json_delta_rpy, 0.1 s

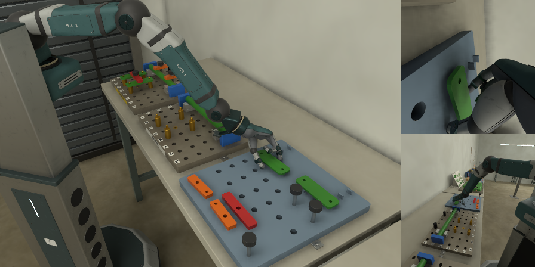R 125 -732 888, -44 -49 -75, 74 -67 0, 38, tips 15 10 125, 15 83 125, 6 43 74. Base. Camera -703 -797 1529, 79 28 -54, 30 -95 -6

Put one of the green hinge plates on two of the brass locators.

{"arm": {"grip": 0.33, "thumb": {"thumb_x": 0.0, "thumb_y": 2.5, "thumb_z": 0.0}, "index": {"index_x": 0.0, "index_y": -2.6, "index_z": 0.0}}}
